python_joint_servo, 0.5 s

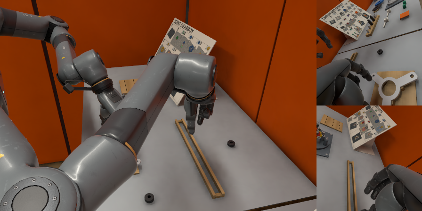R joints 15 73 -14 121 77 -62 1, 540 -279 163, -1 0 -100, 79 61 0, 30, tips 16 23 124, 26 70 124, 6 70 124, -13 40 66. L joints 62 40 -83 127 41 -54 41, 381 -113 83, -1 -1 -100, -38 93 0, 49, tips 17 -2 124, 28 -91 125, 6 -44 75, -13 -40 67. Torso joints 643. Base. Camera 170 -708 559, 44 73 -52, 86 -51 0
right.servo_j([0.269, 1.280, -0.238, 2.105, 1.349, -1.088, 0.011])
right.gripper.move(0.030)
right.move_thumb(0.016, 0.023, 0.124)
right.move_index(0.026, 0.070, 0.124)
right.move_middle(0.006, 0.070, 0.124)
right.move_ring(-0.013, 0.040, 0.066)
left.servo_j([1.077, 0.705, -1.451, 2.217, 0.708, -0.938, 0.709])
left.gripper.move(0.049)
left.move_thumb(0.017, -0.002, 0.124)
left.move_index(0.028, -0.091, 0.125)
left.move_middle(0.006, -0.044, 0.075)
left.move_ring(-0.013, -0.040, 0.067)
torso.move(0.643)
base.move(0.000, 0.000, 0.000)

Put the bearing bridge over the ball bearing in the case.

right.servo_j([0.267, 1.279, -0.238, 2.104, 1.349, -1.086, 0.009])
right.move_thumb(0.017, 0.023, 0.124)
right.move_index(0.025, 0.070, 0.124)
right.move_middle(0.006, 0.070, 0.125)
left.servo_j([1.048, 0.576, -1.525, 2.116, 0.610, -0.913, 0.721])
left.move_thumb(0.017, -0.002, 0.123)
left.move_index(0.028, -0.092, 0.125)
left.move_ring(-0.013, -0.040, 0.066)
